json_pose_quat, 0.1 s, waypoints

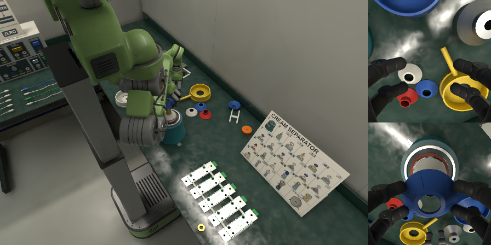R 255 3 1042, 0 0 -100, -65 76 0, 56, tips 19 -36 136, 18 37 136, -18 36 137, -18 -37 136. L 423 176 931, 0 0 -100, 64 77 0, 57, tips 18 36 137, 18 -37 137, -18 -37 137, -18 37 137. Base. Camera -136 -773 1919, 34 54 -77, 83 -55 -2
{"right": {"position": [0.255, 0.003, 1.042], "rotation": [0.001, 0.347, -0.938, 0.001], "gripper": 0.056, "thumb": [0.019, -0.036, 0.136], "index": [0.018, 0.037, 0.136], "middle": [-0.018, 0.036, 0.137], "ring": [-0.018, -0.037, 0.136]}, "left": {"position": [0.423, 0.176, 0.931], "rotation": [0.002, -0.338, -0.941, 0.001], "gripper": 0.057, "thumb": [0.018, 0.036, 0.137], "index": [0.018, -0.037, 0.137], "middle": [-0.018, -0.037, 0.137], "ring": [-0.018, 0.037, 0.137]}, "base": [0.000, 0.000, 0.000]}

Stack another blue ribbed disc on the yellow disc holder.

{"right": {"position": [0.255, 0.003, 1.020], "rotation": [0.001, 0.347, -0.938, 0.000], "gripper": 0.041, "thumb": [0.019, -0.031, 0.135], "index": [0.018, 0.027, 0.134], "middle": [-0.018, 0.027, 0.135], "ring": [-0.018, -0.027, 0.134]}, "left": {"rotation": [0.001, -0.341, -0.940, -0.001], "thumb": [0.018, 0.037, 0.137], "middle": [-0.018, -0.037, 0.136]}}
